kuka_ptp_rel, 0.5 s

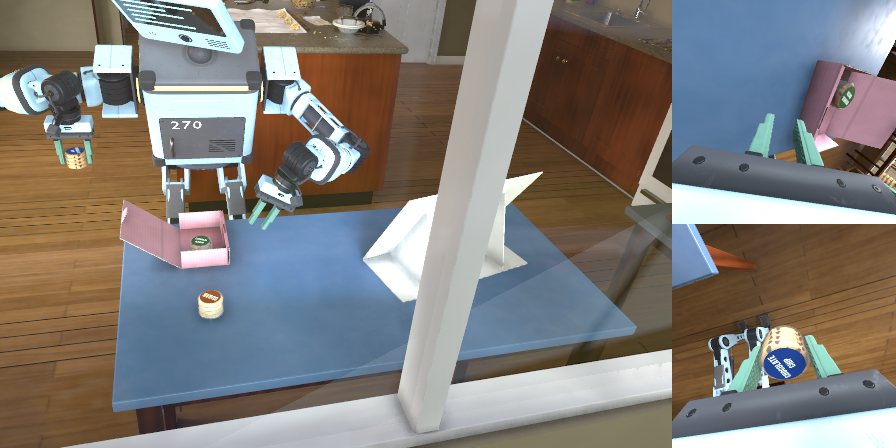R joints 105 82 -54 137 109 -108 60, 315 -347 156, -11 0 -99, -2 -100 0, 58. L joints 93 35 -53 95 86 -86 51, 553 122 68, 0 -50 -86, 0 -86 50, 28. Torso joints 329. Base. Camera 1836 -43 882, -81 24 -53, 23 97 8

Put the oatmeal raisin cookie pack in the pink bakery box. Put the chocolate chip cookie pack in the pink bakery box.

R: PTP_REL {A1 1.69, A2 -13.03, A3 -0.92, A4 -1.30, A5 -0.67, A6 -2.57, A7 11.01}
R: GRIP(55.6)
L: GRIP(19.3)
